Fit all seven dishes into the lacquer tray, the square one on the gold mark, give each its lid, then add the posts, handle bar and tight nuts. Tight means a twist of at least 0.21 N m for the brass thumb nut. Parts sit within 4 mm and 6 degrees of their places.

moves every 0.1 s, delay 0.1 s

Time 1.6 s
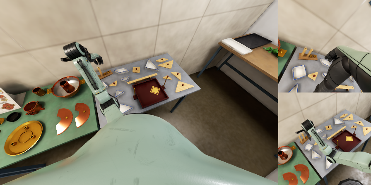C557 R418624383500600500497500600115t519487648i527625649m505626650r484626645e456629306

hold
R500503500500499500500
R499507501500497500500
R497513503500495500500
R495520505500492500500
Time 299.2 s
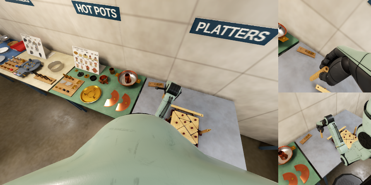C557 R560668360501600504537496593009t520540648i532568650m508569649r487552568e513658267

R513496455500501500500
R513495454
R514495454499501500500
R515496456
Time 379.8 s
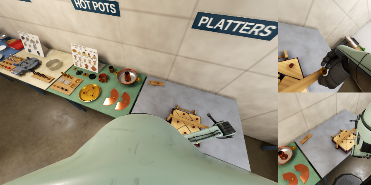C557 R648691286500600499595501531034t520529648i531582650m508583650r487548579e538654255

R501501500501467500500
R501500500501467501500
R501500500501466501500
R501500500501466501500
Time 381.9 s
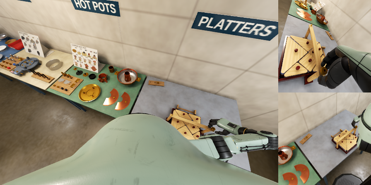C557 R649691288500600500449500586032t520530649i531581650m508581650r487548579e583618254

Rt500506500i500494500m500494500
R500500500t500506500i500494500m500499500
Ri500498499m500500499
Rt500501499i500497499m500497499
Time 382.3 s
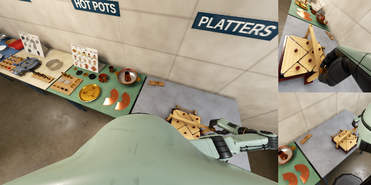C557 R649691288500600500449500586021t520536649i531575651m508578650r487548579e583618254

Rt500510497i499493498m500492498r500500499
Rt501519494i498488497m499488496r500500496
Rt502525491i497485495m499486494
Rr500500496
Rr500500497
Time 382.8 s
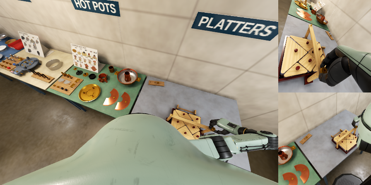C557 R649692288500600500449500586017t520538648i531574650m508575650r487548576e583618254

Rt502524492i498485495r500500497
Rr500501497
Rr500501497
hold
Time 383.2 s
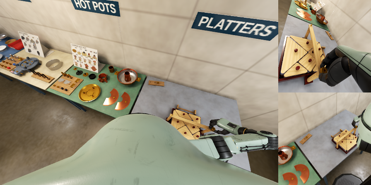C557 R649692288500600500449500586017t520538648i531573650m508575650r487549572e583618254

Rr500501497
hold
hold
R500499500500505500500r500502499
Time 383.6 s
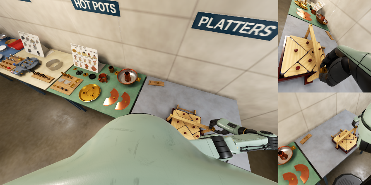C557 R649692288500600500449500586017t520538648i531573650m508575650r487550569e583618254

R500499500500511500500
R500499499500516499500
R500499499500521499500
R500499499500523500500
